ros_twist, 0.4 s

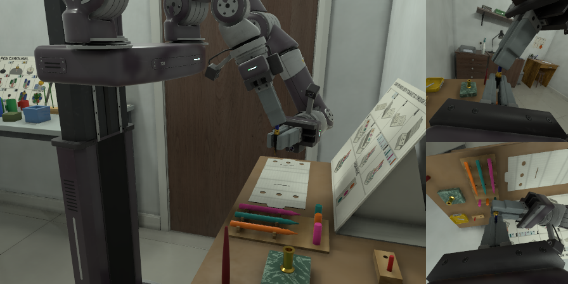R 415 -115 1022, 41 8 -91, -18 98 1, 5. L 417 -113 974, -23 -97 0, -97 23 1, 11. Camera 560 -763 1170, -38 88 -29, 92 40 0

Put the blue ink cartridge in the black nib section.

right_twist: {linear: {x: 0.000, y: 0.000, z: 0.000}, angular: {x: 0.00, y: 0.00, z: 0.00}}
right_gripper: {position: 0.024}
left_twist: {linear: {x: 0.000, y: 0.000, z: 0.000}, angular: {x: 0.00, y: 0.00, z: 0.00}}
left_gripper: {position: 0.000}
